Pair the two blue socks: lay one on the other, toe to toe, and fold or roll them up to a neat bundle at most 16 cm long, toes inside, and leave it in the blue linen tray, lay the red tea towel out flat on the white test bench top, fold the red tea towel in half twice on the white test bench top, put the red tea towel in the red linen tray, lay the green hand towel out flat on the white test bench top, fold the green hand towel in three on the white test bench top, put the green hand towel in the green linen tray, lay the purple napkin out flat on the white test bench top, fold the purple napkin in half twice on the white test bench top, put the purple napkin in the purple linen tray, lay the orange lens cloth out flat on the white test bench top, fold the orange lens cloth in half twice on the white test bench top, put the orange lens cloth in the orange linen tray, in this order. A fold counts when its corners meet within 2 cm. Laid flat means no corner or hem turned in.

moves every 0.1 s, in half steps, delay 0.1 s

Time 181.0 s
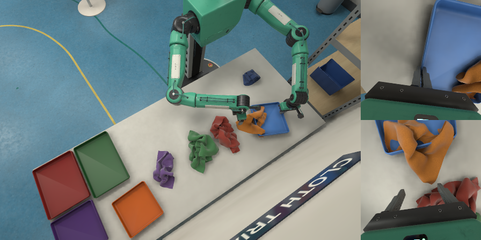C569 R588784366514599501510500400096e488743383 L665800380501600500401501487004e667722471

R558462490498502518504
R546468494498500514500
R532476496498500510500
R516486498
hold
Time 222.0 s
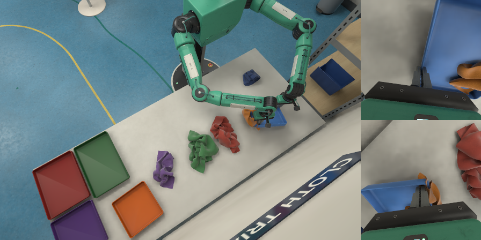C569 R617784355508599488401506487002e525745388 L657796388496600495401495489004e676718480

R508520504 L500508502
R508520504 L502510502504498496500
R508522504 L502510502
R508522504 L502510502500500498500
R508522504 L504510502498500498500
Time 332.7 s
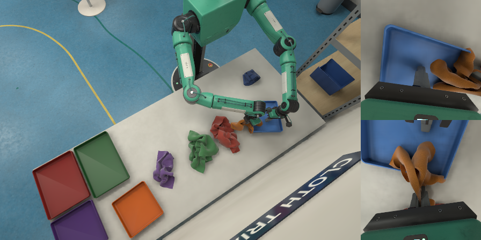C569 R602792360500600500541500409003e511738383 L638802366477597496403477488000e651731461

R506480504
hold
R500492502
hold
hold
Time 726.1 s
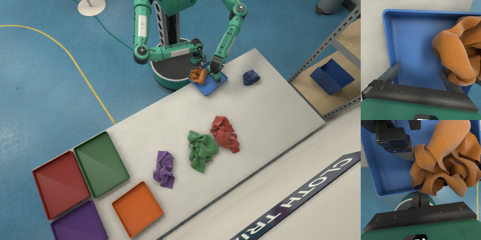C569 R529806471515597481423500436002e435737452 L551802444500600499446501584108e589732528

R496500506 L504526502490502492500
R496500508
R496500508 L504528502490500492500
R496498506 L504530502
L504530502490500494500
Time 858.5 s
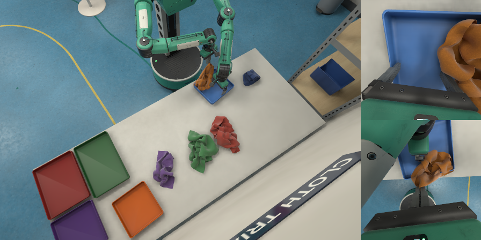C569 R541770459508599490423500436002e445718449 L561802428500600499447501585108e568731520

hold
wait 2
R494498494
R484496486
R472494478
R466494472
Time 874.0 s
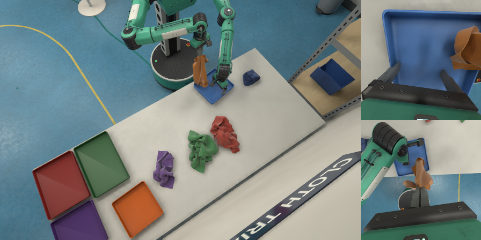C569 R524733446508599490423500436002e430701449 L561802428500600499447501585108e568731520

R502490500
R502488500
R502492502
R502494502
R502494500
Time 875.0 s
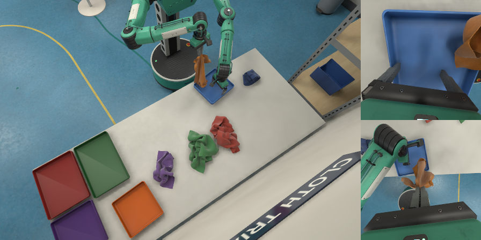C569 R524732446508599490423500436002e430700450 L561802428500600499447501585108e568731520

R502492502
R502490502
R502488500
R502488500
hold
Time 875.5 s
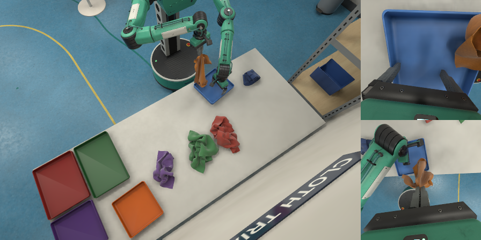C569 R524731446508599490423500436002e430700450 L561802428500600499447501585108e568731520

hold
hold
hold
hold
hold
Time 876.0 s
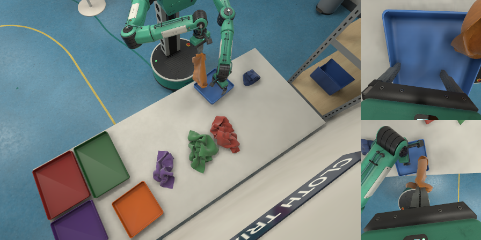C569 R524730446508599490423500436002e430699450 L561802428500600499447501585108e568731520

hold
hold
R504496500
R504492500
R502488500
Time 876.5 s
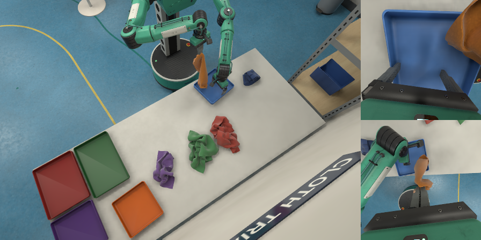C569 R524730446508599490423500436002e430699450 L561802428500600499447501585108e568731520

R502486500
R502488500
R504492500
R502496500
R502498500
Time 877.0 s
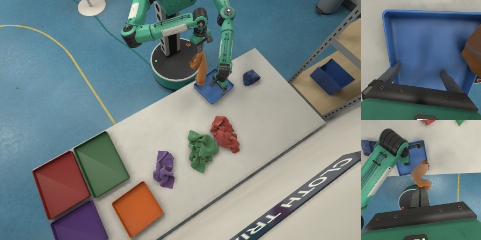C569 R524727446508599490423500436002e431698450 L561802428500600499447501585108e568731520

hold
hold
hold
hold
hold
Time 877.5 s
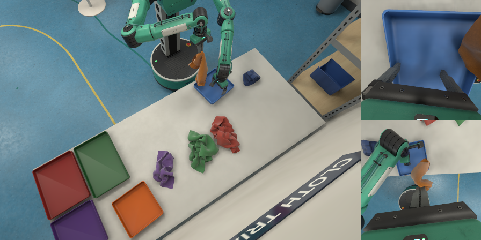C569 R524726446508599490423500436002e431698450 L561802428500600499447501585108e568731520

hold
hold
hold
hold
hold
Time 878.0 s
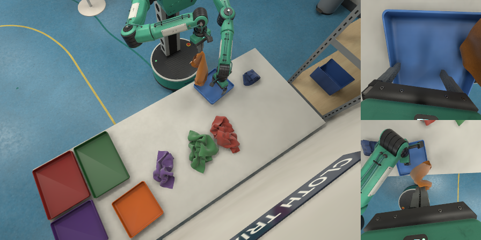C569 R524726446508599490423500436002e431698450 L561802428500600499447501585108e568731520

hold
hold
hold
hold
hold
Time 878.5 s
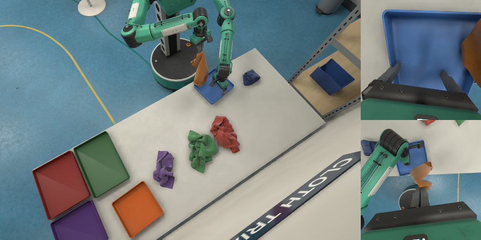C569 R524726446508599490423500436002e431698450 L561802428500600499447501585108e568731520

hold
hold
hold
R502498498
R500494494
R500492492e498492502
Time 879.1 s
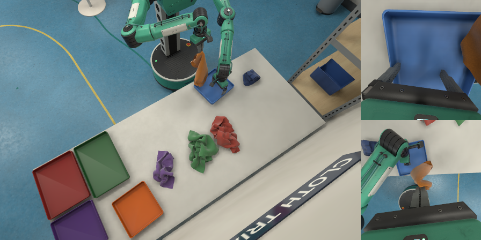C569 R524726446508599490423500436002e431698450 L561802428500600499447501585108e568731520

R500492492e498492502
R500492492e498496500
R498492492e498496500
R498492492
R500492492
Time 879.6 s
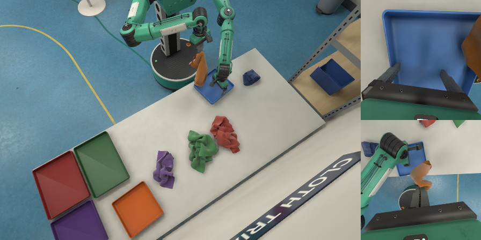C569 R523724443508599490423500436002e430696450 L561802428500600499447501585108e568731520

R500492492
R500492492
R498492492
R498492494
R500492494
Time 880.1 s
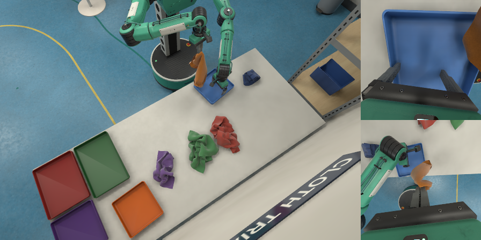C569 R522722441508599490423500436002e429695450 L561802428500600499447501585108e568731520

R500492492
R500492492
R500492492
R500492492
R498492492
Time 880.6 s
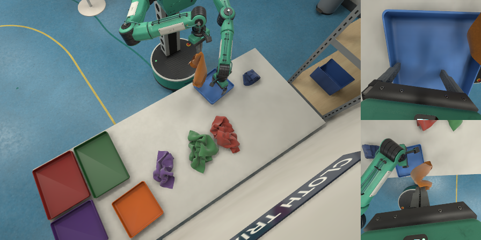C569 R521720440508599490423500436002e429694450 L561802428500600499447501585108e568731520

R498492492
R500492492
R500492492
R500492494
R500496496
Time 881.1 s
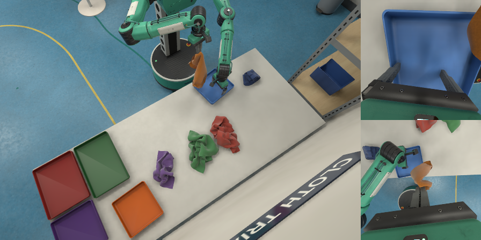C569 R521717437508599490423500436002e429693451 L561802428500600499447501585108e568731520

hold
hold
hold
hold
hold
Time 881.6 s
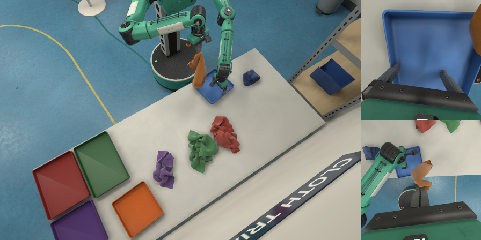C569 R520717437508599490423500436002e429693451 L561802428500600499447501585108e568731520

hold
R502500500
hold
hold
hold
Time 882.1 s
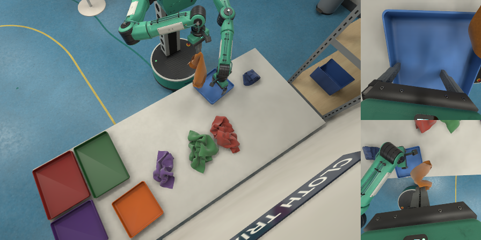C569 R520717437508599490423500436002e429693451 L561802428500600499447501585108e568731520

hold
hold
R492502486 L508536496
R480504470502502500500 L508532496490500492500
R464508452502506500500 L506526498
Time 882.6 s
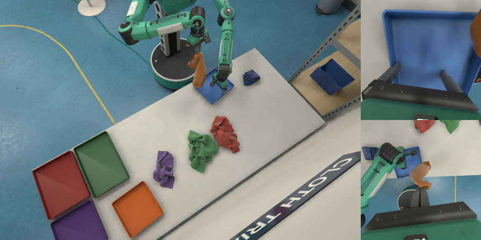C569 R518717434508599490423500437002e427694451 L561802428500600499447500585108e567731520

R454512442500506500500 L506520498492500494495
R450512438500506502500 L506514500494500496500
R450510436500506502500e470504504 L504508500494500496494
R450510434500506500500 L504502502496500498500
R450510436500506500500 L504496502498502498500
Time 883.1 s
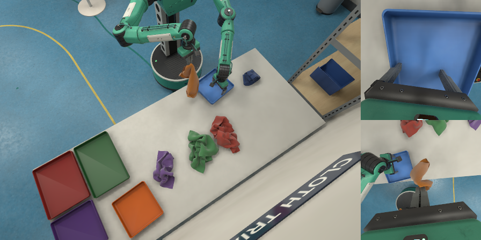C569 R505721417507599491419501441002e418696452 L561802428500600500446500584101e569731520

R448510436500508502500 L504494502
R448508440500506502500 L500490504500500500500
R446510442500506500500
R450510446500506500500 L498496506498500500503
R470508466
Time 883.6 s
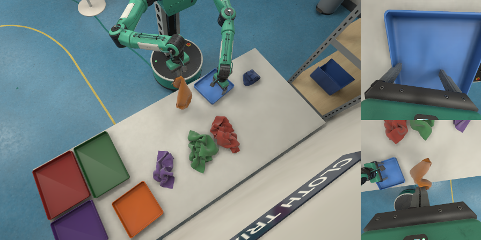C569 R491724400506599492416501446002e413699452 L561801428500600500447500585105e569730520

R490502490 L502500504500500500496
Re504494500
hold
hold
L500496506
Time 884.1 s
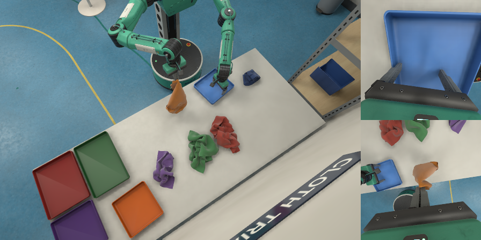C569 R490724398506599491416500446002e413698453 L561801427500600500447500585101e568731520

hold
L500498506
hold
hold
hold
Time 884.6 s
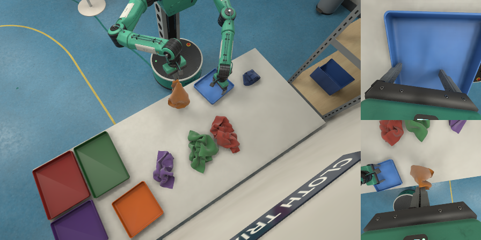C569 R490724398506599492416500446002e413698453 L561801427500600500447500585101e569730520

R500496506 L500498508
hold
hold
L500498506
hold
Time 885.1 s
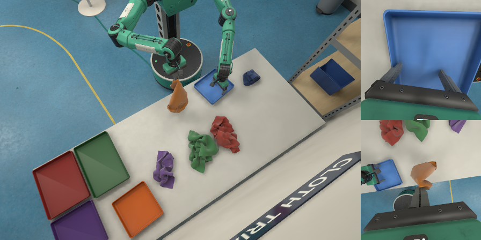C569 R490724398506599492416500446002e413698453 L561801428500600500447500585101e570731520

hold
hold
hold
hold
R478506480500504500500 L500490504500500500496
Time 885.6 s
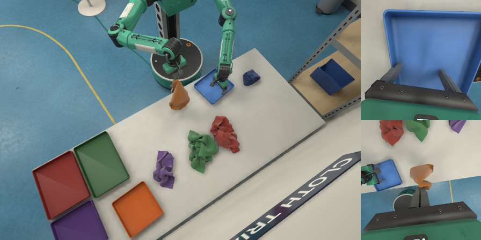C569 R490724398506599492416500446002e413698453 L561801428500600500447500585101e570731520

R454514454498508502500 L500480502500500500490
R440518444498510502500 L500470500
R440520446496508502500 L502466500500500500493
R442520450496508502500 L504462502
R442522450496510502500e496504500 L504462500498500500492
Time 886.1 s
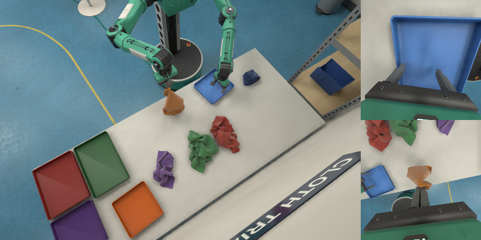C569 R477729385504599490413499451002e410700453 L561795427500600500447500585084e569728520

R444524450496510502500 L508468494498498500500
R446522452496508502500 L508480494502496502490
R458518464498506502500 L502500504504498502500e434484482
R472510478498504500500 L502508508504498500500e444486490
R482504488 L512488500498496498500e450488490
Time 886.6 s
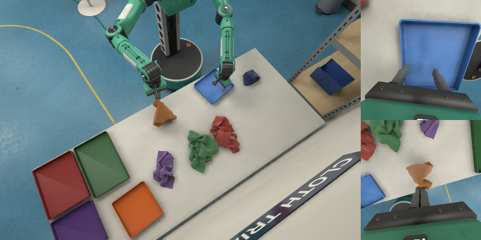C569 R463735373502599488409497458002e408701453 L562792425499600502446498584066e563724517

R484504490498504500500 L512476494494496498500e462496492
R484500488 Le480498498
R482506488498502502500
R488504490500502502500
R496502498
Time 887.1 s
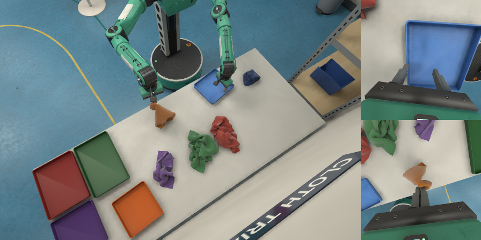C569 R459737369502599487408496460002e408702453 L564789423500600500444501583066e557721516

hold
hold
hold
R500496504
hold
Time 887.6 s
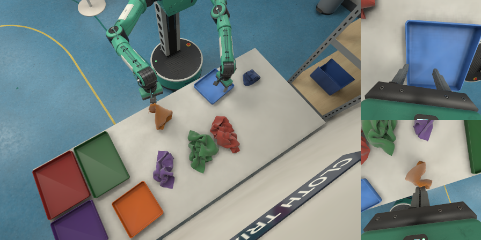C569 R458737369501599487408496460002e408702453 L564789423500600500444500583066e557721516

hold
R500494504
hold
hold
hold
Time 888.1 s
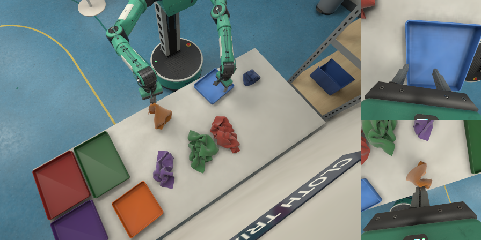C569 R458737369501599487408496460002e408702453 L564789423500600500444500583066e557721516

hold
hold
hold
hold
hold
